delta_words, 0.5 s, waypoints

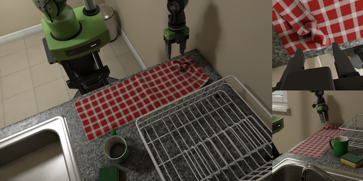R 151 614 544, 8 97 -22, -95 0 -32, 56. Camera 1598, -4 87 50, 100 5 0

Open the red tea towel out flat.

R left 1 down 1 away 1 cw 5
